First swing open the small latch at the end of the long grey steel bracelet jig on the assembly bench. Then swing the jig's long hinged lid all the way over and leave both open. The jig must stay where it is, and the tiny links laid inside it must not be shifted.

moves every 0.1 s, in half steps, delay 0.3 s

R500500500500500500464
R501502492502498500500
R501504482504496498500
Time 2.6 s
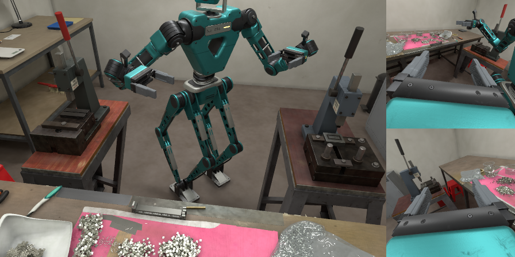C535 R474606464587507451450506414094e416640553 L586611534422507438438505578094e609652623

R501508464508494495500
R500514446513494493500
R502522426515494493500
R503528412515496491500
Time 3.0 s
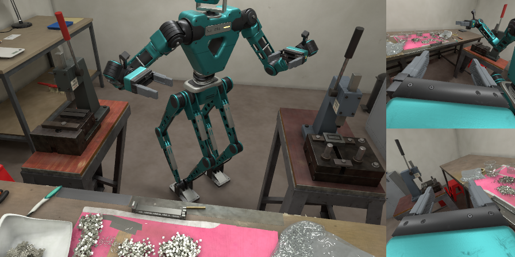C535 R474607460588507453453510412069e415639549 L586611534422507438438505578094e609652623

R504532404513504489500
R504538400511514487500
R506542404509522485500
R505546412505530484500
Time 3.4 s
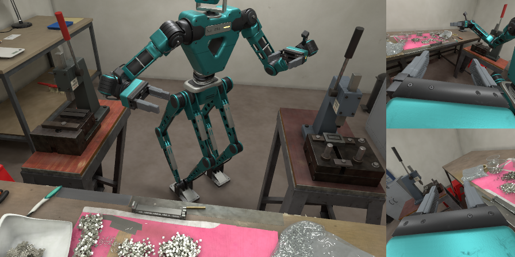C535 R474613441590505456456523413058e417635534 L586611534422507438438505578094e609652623

R504544424503534484500
R505540436503536484500
R504536446503536484500
R504534454503536484500
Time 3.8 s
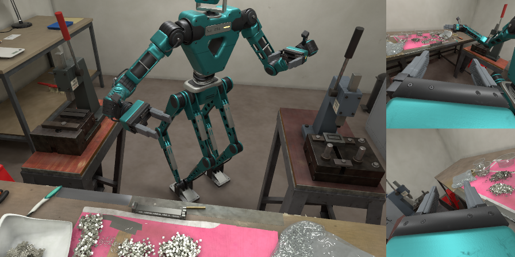C535 R475622422580498440443533424058e425639527 L586611534422507438438505578094e609652623

R503532462503536484500
R503530468503536484500
R500530470505536486500
R500530472505534486500
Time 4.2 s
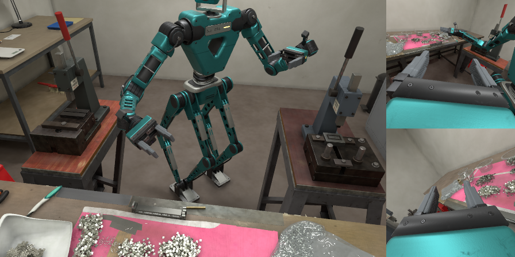C535 R476630411560491421430542442058e433646527 L586611534422507438438505578094e609652623

R502528476505534484500
R504528478507534485500e472464476
R499526482507534487500
R497530484509534487500
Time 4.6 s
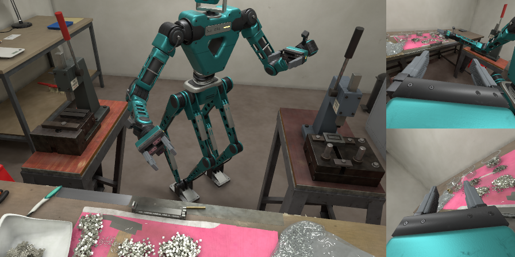C535 R477636405536489407423553464058e435647526 L586611534422507438438505578094e609652623

R499530486511534487500
R501528486513532487500
R501528488513532489500
R501526492515532489500
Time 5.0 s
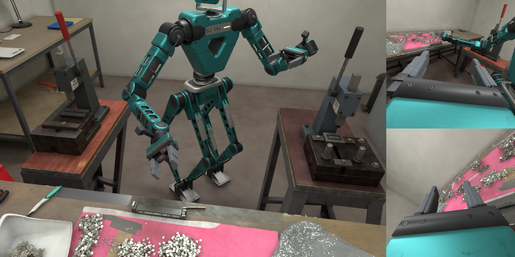C535 R477643401510493401423562488058e436644520 L586611534422507438438505578094e609652623

R500526494515532489500
R502524494517532489500
R502524494519532491500e558504477
R502524496521530492500
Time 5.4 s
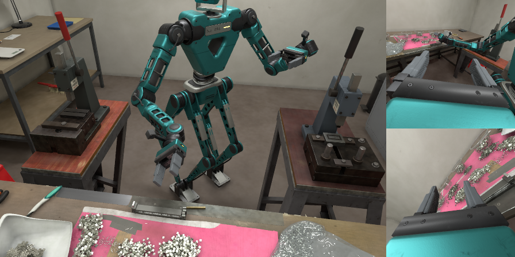C535 R477649399485504401429569513058e447648516 L586611534422507438438505578094e609652623

R504524498521528494500
R504522500522528496500
R502520502524528496500
R502518502524528496500
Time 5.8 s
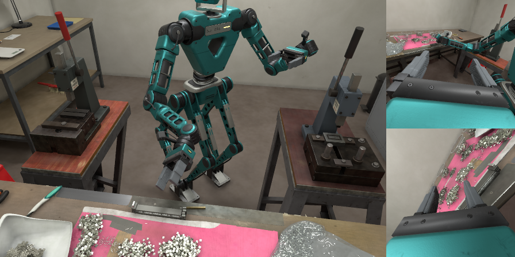C535 R478654398464520409439569539058e460648511 L586611534422507438438505578094e609652623

R504516502524524498500
R504514502524522500500
R502512502524520502500
R504508504522516502500
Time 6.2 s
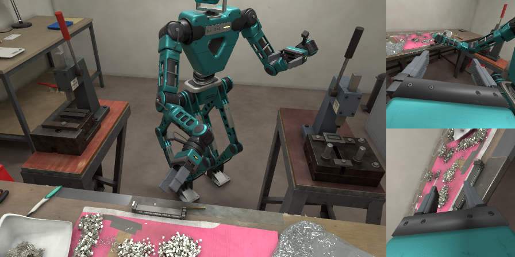C535 R478658399447537424451561563058e474644506 L586611534422507438438505578094e609652623

R502506504518512501500
R502506502516510503500
R502504502512508503500
R502502502506506500500
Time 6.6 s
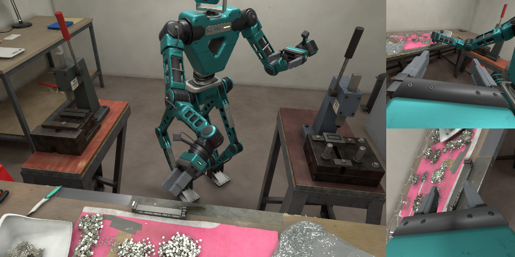C535 R479660399437548438460548578058e483637500 L586611534422507438438505578094e609652623

hold
R500500500502500500500
hold
hold
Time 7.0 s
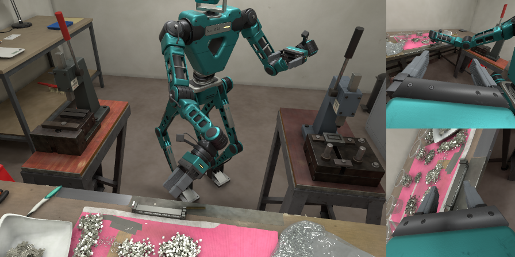C535 R479661400434550444463543582058e486633498 L586611534422507438438505578094e609652623

R498500500498500500462
R484500495494504496500
R467502489491506491500
R449506484487510489500e470498494
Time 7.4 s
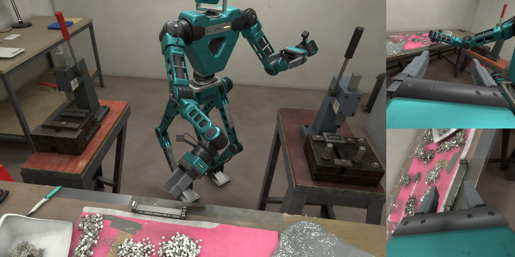C535 R479661400434550444463543582058e486634498 L586611534422507438438505578094e609652623

R437512483483514487500e467494491
R433516481481514484500
R435520481483512485500
R445518484489508489500
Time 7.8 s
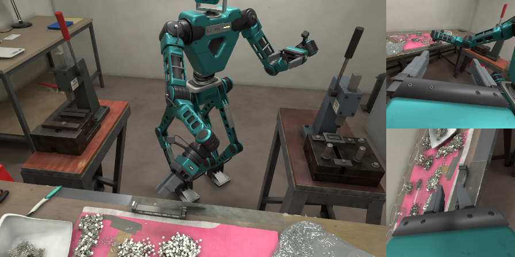C535 R469662396434550444473554580022e480633497 L586611534422507438438505578094e609652623

R459514489
R468510495
R474506500
R478504502
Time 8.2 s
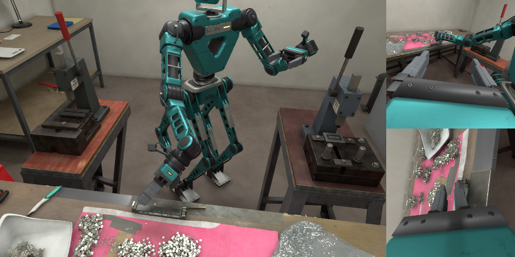C535 R456666393434550444483562576020e476631495 L586611534422507438438505578094e609652623

R476504502
R478506502
R480508502
R484510503e500508504
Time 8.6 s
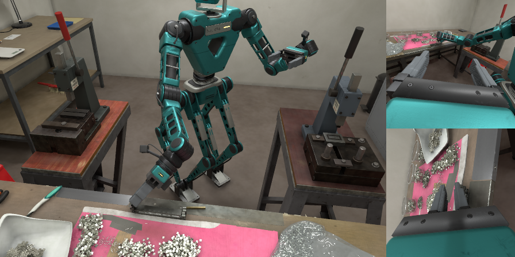C535 R451667393434550444482562576020e473633496 L586611534422507438438505578094e609652623

R488510503e500508504
R494508502
R494506500
R496504500
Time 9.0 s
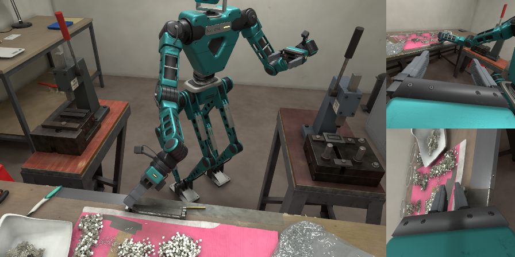C535 R447669394435550444482562576020e472634497 L586611534422507438438505578094e609652623

R498502502
R500494504498502498500
R502484506494506496500
R507486515489510491500
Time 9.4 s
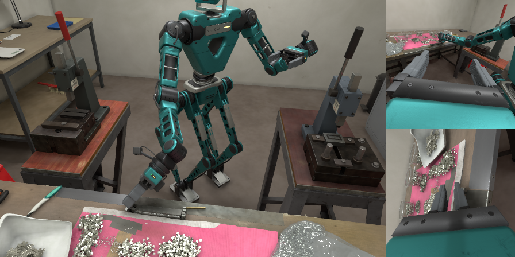C535 R447669394435550443482562576020e471634497 L586611534422507438438505578094e609652623

R510498523485512487500
R512508525483512485500
R512510523481514486500
R511512519481514486500
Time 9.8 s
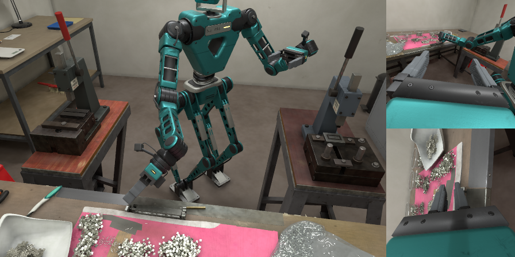C535 R448668397434551444492569572020e471638500 L586611534422507438438505578094e609652623

R507510515485512487500
R503506508491508491500
hold
hold
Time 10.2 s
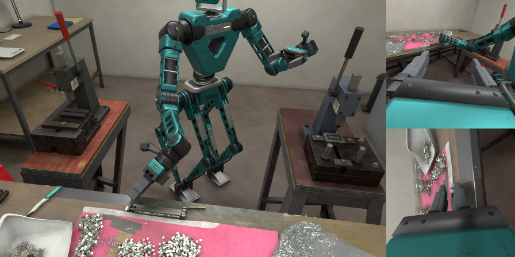C535 R450670402434550444506578562020e471643505 L586611534422507438438505578094e609652623

R501504492
R501510486
R499510486
R499508490
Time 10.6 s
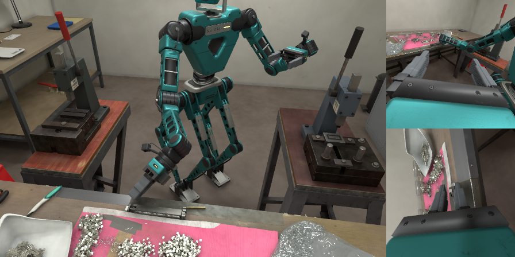C535 R450671401434550444508579561020e472643504 L586611534422507438438505578094e609652623

R499506492
R499506492
hold
R500498498
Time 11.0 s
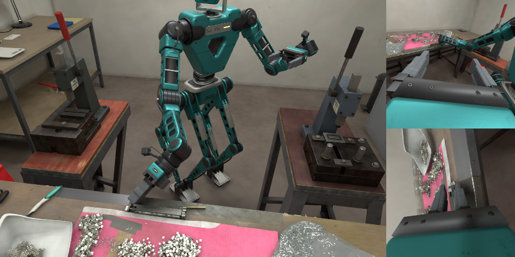C535 R450673399434550444508579561020e473640502 L586611534422507438438505578094e609652623

R502494498502500502500
R502488498502500506500
R502482500501498512500
R504474498499498516500
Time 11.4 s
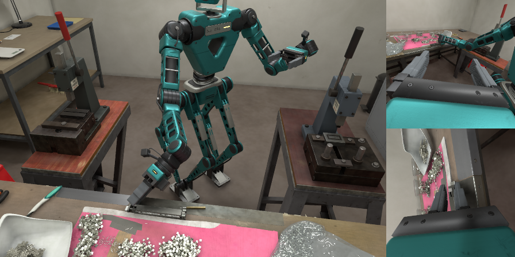C535 R450672398434550444508579561020e474639501 L586611534422507438438505578094e609652623

R506464498500498522500
R508458499502496528500
R514452497501494532500e498496496
R518448497501494534500
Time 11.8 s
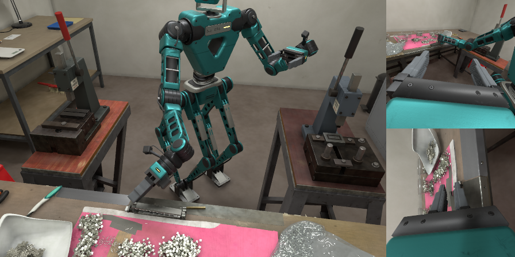C535 R451666398429542444497579562020e475639501 L586611534422507438438505578094e609652623

R522446496501494536500
R528450496503492534500
R532452497505490535500
R535452495505488535500
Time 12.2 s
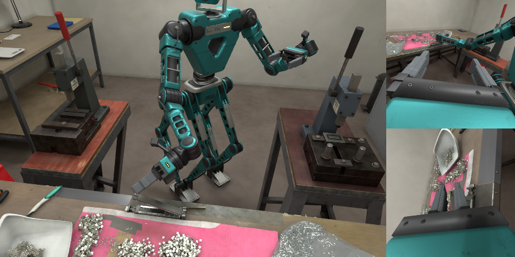C535 R455655397423523441474574562020e475638500 L586611534422507438438505578094e609652623

R539456493507488533500
R543460493507488533500
R547462494509486533500
R549468492514486531500
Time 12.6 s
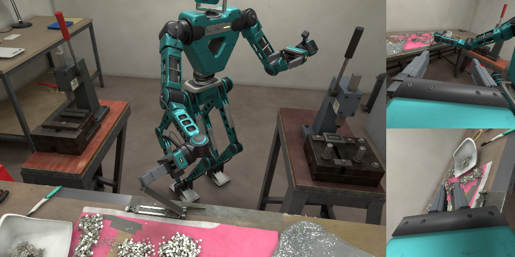C535 R463645396424506435451561563020e476638500 L586611534422507438438505578094e609652623

R553480492514488531500e506494496
R555490490514488531500e510492495
R553506490516488529500e514494499
R555526490518486528500
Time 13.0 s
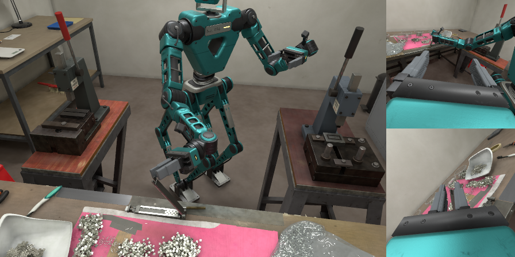C535 R474638394431495428432541561020e478637500 L586611534422507438438505578094e609652623

R553548490522486528500
R547552490522486528500
R537522493518486528500
R533516493518486528500
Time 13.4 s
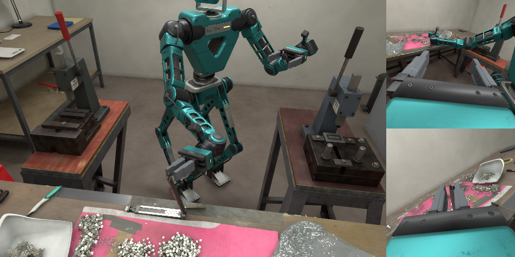C535 R485642392440489420420515558020e482637499 L586611533422507438438505578094e609652623

R533514491518486530500
R533510493516486529500
R533506495516486529500
R533508495516486529500
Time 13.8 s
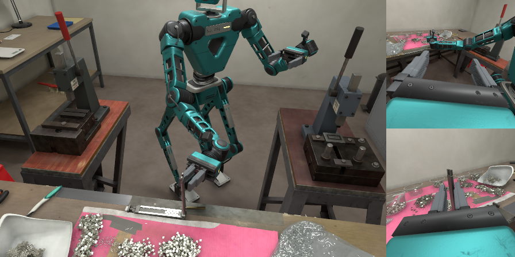C535 R493646391452489413414489550020e483637500 L586611534422507438438505578094e609652623

R531508492514484529500
R529510492512484529500
R527512494514484529500
R526514496514484529500
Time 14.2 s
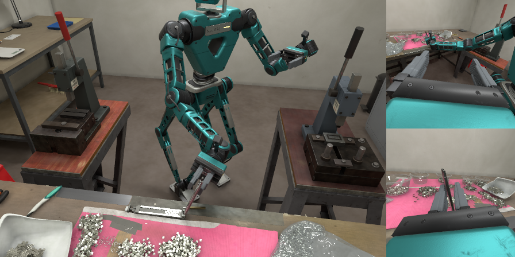C535 R500647389464490407414464537020e481639501 L586611534422507438438505578094e609652623

R524514496514484529500e480498498
R525516494516484529500
R523516494518484528500
R522520496518484526500
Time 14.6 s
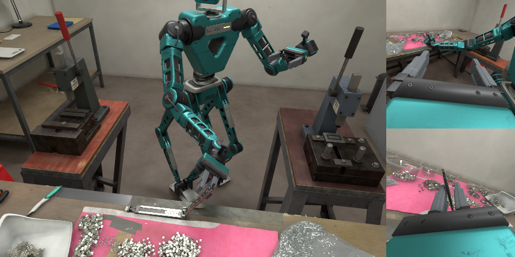C535 R506650388478493403421442522020e478639501 L586611534422507438438505578094e609652623

R522520496520484526500
R520522496522484526500
R518524495522486526500
R518526495522486526500
